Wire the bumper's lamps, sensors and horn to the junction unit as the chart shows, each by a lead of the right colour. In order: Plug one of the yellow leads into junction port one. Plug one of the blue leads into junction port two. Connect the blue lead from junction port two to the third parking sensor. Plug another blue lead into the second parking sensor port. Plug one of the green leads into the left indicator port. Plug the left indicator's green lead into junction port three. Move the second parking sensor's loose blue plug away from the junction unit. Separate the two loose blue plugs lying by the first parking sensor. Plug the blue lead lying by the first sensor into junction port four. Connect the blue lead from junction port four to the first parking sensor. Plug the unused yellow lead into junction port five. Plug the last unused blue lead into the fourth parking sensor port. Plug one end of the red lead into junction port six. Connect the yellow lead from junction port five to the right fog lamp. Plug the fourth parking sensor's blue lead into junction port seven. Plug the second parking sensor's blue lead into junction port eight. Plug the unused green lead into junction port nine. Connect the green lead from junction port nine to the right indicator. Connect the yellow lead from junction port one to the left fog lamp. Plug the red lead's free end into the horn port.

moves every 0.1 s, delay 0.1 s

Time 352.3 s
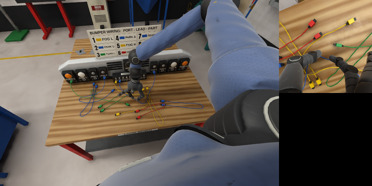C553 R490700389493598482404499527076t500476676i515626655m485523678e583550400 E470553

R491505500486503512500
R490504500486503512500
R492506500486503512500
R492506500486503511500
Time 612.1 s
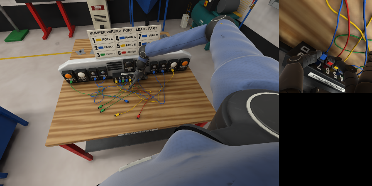C553 R497709447490596525428510432073t500477676i515626655m485518677e593568395 E470553

R501504490499495495500t500498500
R499507492499494494500t500498501m500499501
R499507493499495494500t500498501
R498503495t500498501
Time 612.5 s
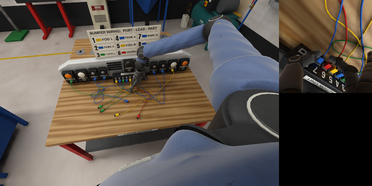C553 R497711444495597523433513427076t500475676i515626655m485521678e591568396 E470553

hold
hold
Rt500511500m500492501
hold
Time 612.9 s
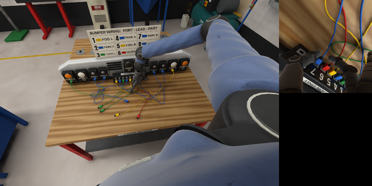C553 R497712443496597522434514426076t500474677i515626655m485520678e589568397 E470553

Rt500512500m500491500
hold
hold
hold
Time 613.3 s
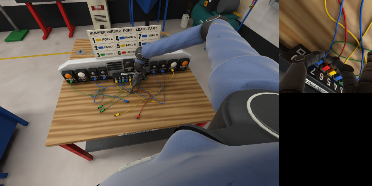C553 R497712443496597522434514426059t500487677i515626655m485511678e588568397 E470553

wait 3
R500497500
R500496501500500499500
R499497502
R497498503
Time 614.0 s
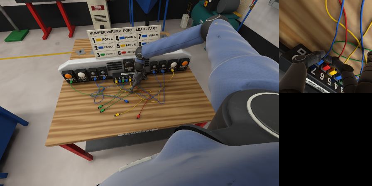C553 R497712444497597522434515426058t500488677i515626655m485511678e588568397 E470553

R496498507
R495498511
R496497510
Rt500495502m500498499
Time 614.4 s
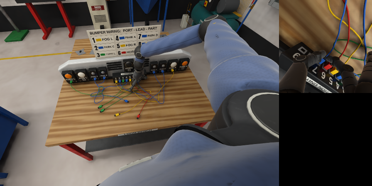C553 R496712446497598522435515426056t500491676i515626655m485512679e586568398 E470553

Rt500492502m500496498
Rt500490503m500495498
R497497502t500488504m500494498
R498496496t500487504m500493498e501498500
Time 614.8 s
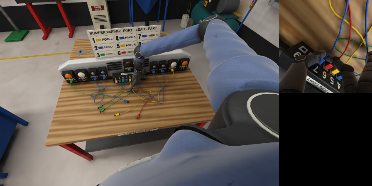C553 R496712447498598521435515426057t500489676i515626655m485511678e585568398 E470553

R500494490t500488504e505496499
R501485488t500492503m500497499e507492499
R500477486500503500500t500503500m500502501
R495479483499512501500t500509498m500504502
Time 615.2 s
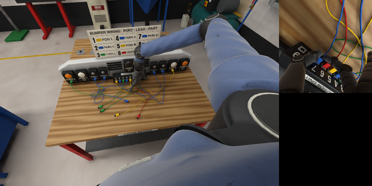C553 R496710444497597522434515426066t500477680i515626655m485506676e587566397 E470553

R491487481499521501500t500509497m500504501
R487494479499526500500t500506497
R485497478499529500500m500502500
R485498478499530500500t500502499e476510505
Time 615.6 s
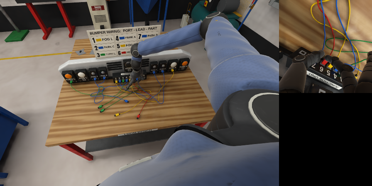C553 R493704437501598522417513446059t500486677i515626655m485509678e585566398 E470553

R486498477499531500500t500501500e474509505
R486497478500531500500e476509504
R486498477500530500500e476511503
R486499477500530501500e472501505
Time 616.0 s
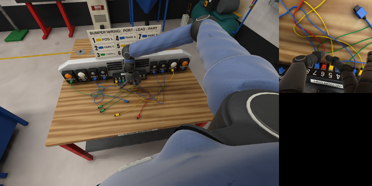C553 R488703427510598518401512488058t500488676i515626655m485510678e576570400 E470553

R485500477500530501500e470494506
R485499479500530500500e469490506
R485500478500530500500e466486506
R486501477500531501500e471490504
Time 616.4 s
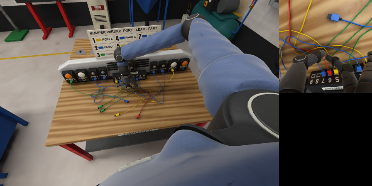C553 R482704418515598513406510531058t500488676i515626655m485511678e564568402 E470553

R486501478500531501500e480502501
R487502479500530501500e486514499
R487503478500530500500e492523497
R487503478500530500500e492522497
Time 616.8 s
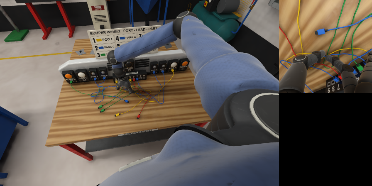C553 R476705409519598506429509570058t500488676i515626655m485511678e555567403 E470553

R487503478500530500500e492518497
R486503479501529500500e491514498
R488503480501526500500
R491502486501519500500
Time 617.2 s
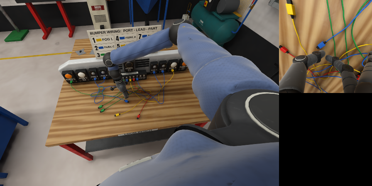C553 R471707400519598498466508594058t500488676i515626655m485511678e551575402 E470553

R494500490500513501500e505522495
R497500493500508501500e512535491
R500500496500504500500e508526493
hold
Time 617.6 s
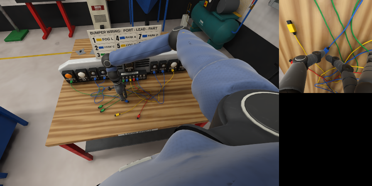C553 R468707396518598495487508599058t500488676i515626655m485511678e553584400 E470553

hold
hold
hold
Rt500492500m500508500
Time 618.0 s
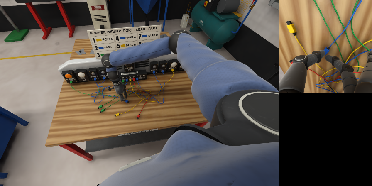C553 R468708395518598495488508599058t500488676i515626655m485511678e553586399 E470553

Rt500488500m500509500
Rm500509500
Rm500507500
hold
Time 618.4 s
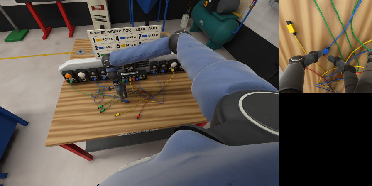C553 R468708396518598495488508599071t500478676i515626655m485518678e553586399 E470553

hold
hold
hold
hold
R499508501e495498501
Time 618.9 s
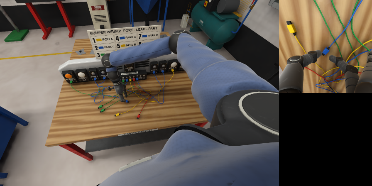C553 R468708396518598495488508599075t500476676i515626655m485522678e553586399 E470553

R499517503500499500500e490495502
R499518502e489494502
R499513501e492496501
R499507499
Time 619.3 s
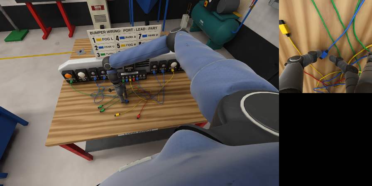C553 R468714397519598494487508599075t500476676i515626655m485522678e550583400 E470553

hold
hold
R500499498t500508500m500492500
hold
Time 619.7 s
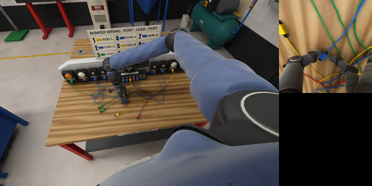C553 R468716397518598495487508599075t500477676i515627655m485522678e549583400 E470553

hold
Rt500505500m500496500
Rt500507499m500494499
Rt500509499m500491499
Rt500509498m500489498
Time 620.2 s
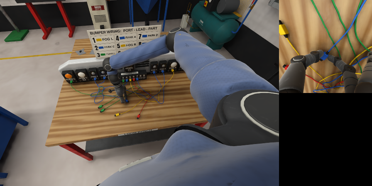C553 R468715397518598495487508599066t500483677i515627655m485517679e549583400 E470553

Rt500508497m500487496
Rt500508496m500485494
Rt500508494
Rt500507494
Rt500507494
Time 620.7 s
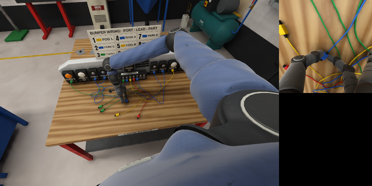C553 R468716397518598495487508599065t500483677i515627655m485516679e549583400 E470553

R500498498t500508495m500487494
R500490498e500491502
R500481499e499484504
R499474499e505492502
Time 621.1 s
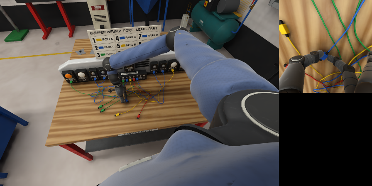C553 R468713397518598495487508599065t500483675i515627655m485515678e549582400 E470553

R500475498e511507498
R500484499e506508498
R501494499e501504499
hold
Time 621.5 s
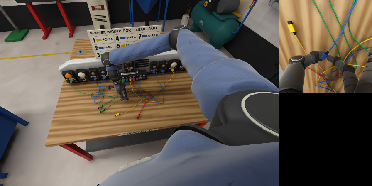C553 R468706397518598495487508599065t500483675i515627655m485515678e552581401 E470553

hold
hold
R506498498501494500500e502492502
R514496499501487500500e509489502
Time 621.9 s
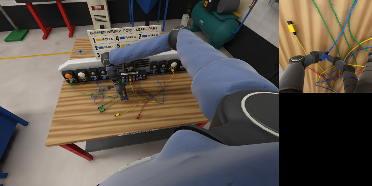C553 R468706397518598495487508599065t500483675i515627655m485515678e552581401 E470553

R519495500500483500500e515491501
R522495500500481500500e516491501
R523495501500480500500e520493500
R523495500500479500500e522494499
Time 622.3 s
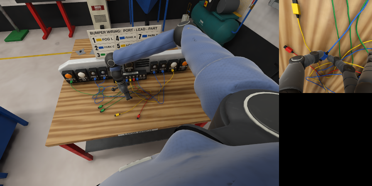C553 R476704398519598500461507592065t500483675i515627655m485515678e557576401 E470553

R522495500500480500500e521493499
R521495501500480499500e520492499
R522496503500480499500e522494498
R521497504500479500500e525494497
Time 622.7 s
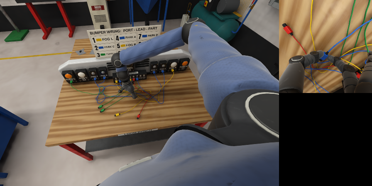C553 R486703399518598506435507576065t500483675i515627655m485515678e566573401 E470553

R521498506500479500500e525493497
R520497507500479500500
R520498509500480500500
R520498509500480500500
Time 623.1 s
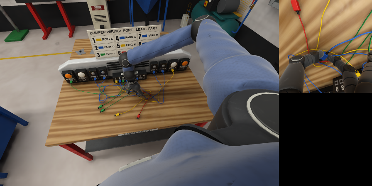C553 R495702402515598511415507552065t500483674i515627655m485515678e576569400 E470553

R520498509501480500500
R520498509501480500500
R520498509500479500500e529493492
R520498509500479500500e530493491
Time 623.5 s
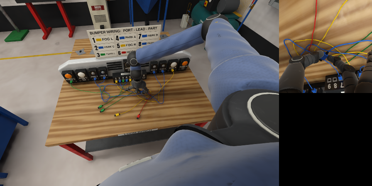C553 R503702407511598515403507524065t500483674i515627655m485515678e588567397 E470553

R518498510501479500500e529493491
R516499512501478501500e527494490
R511499518501476502500
R508499524501473503500
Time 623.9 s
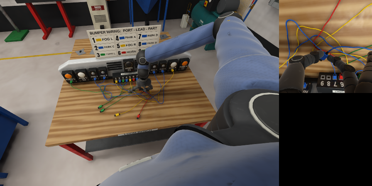C553 R510702413505598518401507492065t500483674i515627655m485515678e599564394 E470553

R505500528501471504500
R504501530500470504500
R503501530500470504500e517496492
R501502530500472504500e511496495
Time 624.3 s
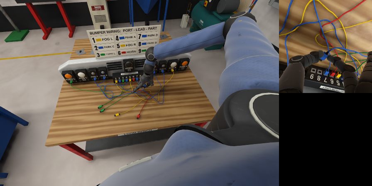C553 R512704425493598517413502451065t500483674i515627655m485515678e609562390 E470553

R499506529500480504500e502500499
R497510528500488503500
R496512525
R497512521
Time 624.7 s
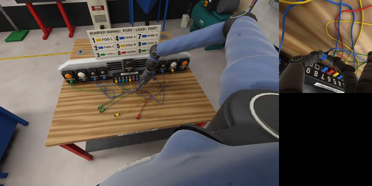C553 R511707438484598514429498430065t500483674i515627655m485515678e609562389 E470553

R498507512501500500500
hold
hold
hold
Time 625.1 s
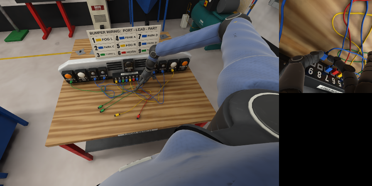C553 R511711442484598514429499430065t500483674i515627655m485515678e606564390 E470553

hold
hold
hold
hold
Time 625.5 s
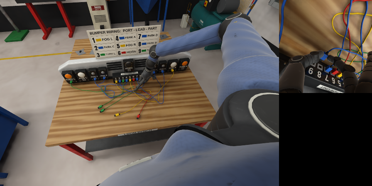C553 R511710442484598514429499430065t500483674i515627655m485515678e606564391 E470553

hold
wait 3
R501501501501502497500
R502505503503504494500
R501507503503504493500
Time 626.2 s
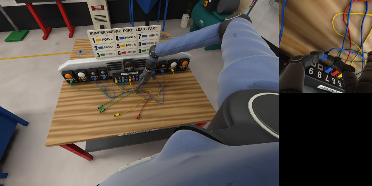C553 R511711443486598515428500431065t500483674i515627655m485515678e605564391 E470553

R501507501502502495500
R501507500
R500506499
hold
